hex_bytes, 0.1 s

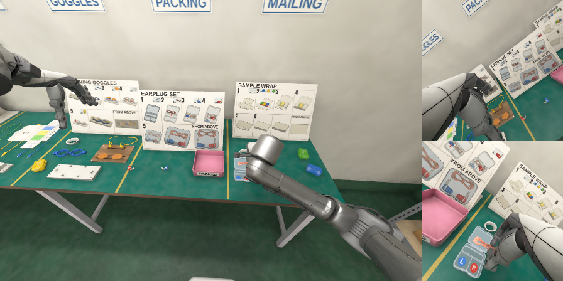R 163 551 442, 0 100 0, 12 0 99, 0, tips 18 39 123, 19 62 124, 7 48 70, -11 45 62. L -394 271 412, 0 100 0, -6 0 -100, 104, tips 9 10 133, 25 -112 135, 6 -113 135, -11 -113 131. Base. Head 3 43. Camera 627, 0 68 73, 100 0 0

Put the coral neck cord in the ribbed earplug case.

7FF8018297FE80A810FFF800800800800800800800800800800800800800800800800800800000800800800800800800800800800800800800800800800800800
